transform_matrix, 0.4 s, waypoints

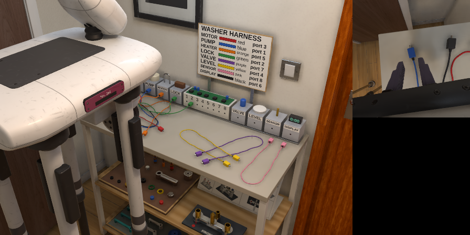R 560 412 62, -5 47 -88, 99 11 0, 30. Base. Camera -544 -790 965, 70 49 -52, 57 -82 -1
matrix: -0.098 0.994 -0.052 0.560 0.876 0.111 0.470 0.412 0.473 0.000 -0.881 0.062; gripper: 0.030
base: 0.000 0.000 0.000

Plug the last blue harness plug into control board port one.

matrix: -0.124 0.990 -0.069 0.560 0.873 0.142 0.467 0.441 0.472 -0.002 -0.882 0.016
